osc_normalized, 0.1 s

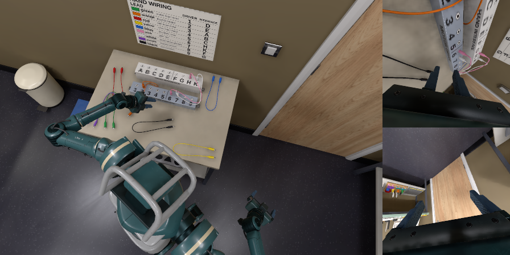R 410 -329 98, 71 0 -71, 0 100 0, 110. L 341 431 117, 68 -20 -71, 72 2 69, 32. Base. Camera 63 -134 1344, 26 24 -93, 74 -68 3

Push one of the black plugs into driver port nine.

[0.000, 0.000, 0.000, 0.000, 0.000, 0.000, -1.00, 0.004, -0.031, -0.010, 0.077, -0.017, -0.091, 0.41, 0.000, 0.000, 0.000]
